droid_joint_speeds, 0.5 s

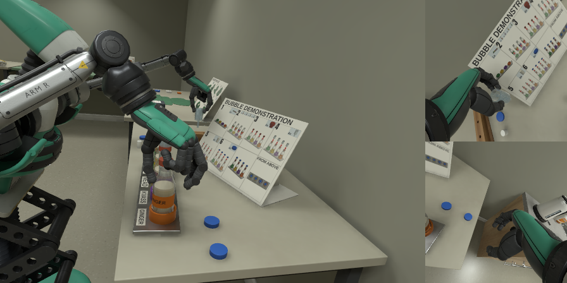R joints 120 96 -68 123 85 -91 37, 442 -399 1018, 0 0 -100, 98 -21 0, 47, tips 15 15 124, 24 78 125, 6 78 125, -10 40 66, -21 39 59. L joints 122 57 -81 94 79 -80 34, 624 255 1012, 1 0 -100, -100 6 -1, 26, tips 15 -24 124, 23 -65 125, 6 -66 126, -10 -43 56, -22 -42 51. Torso joints 128. Base. Camera 385 -835 1231, 26 92 -30, 96 -24 12

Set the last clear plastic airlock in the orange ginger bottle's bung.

[-0.01, 0.00, -0.01, 0.00, 0.00, 0.01, 0.00, 0.50, 0.000, 0.000, 0.000, 0.000, 0.000, 0.000, 0.000, 0.000, 0.000, 0.000, 0.000, 0.000, 0.000, 0.000, 0.000, 0.12, -0.36, 0.07, 0.21, 0.00, -0.24, 0.49, 0.88, 0.000, 0.000, 0.000, 0.000, 0.000, 0.000, 0.000, 0.000, 0.000, 0.000, 0.000, 0.000, 0.000, 0.000, 0.000, 0.003, 0.000, 0.000, 0.000]
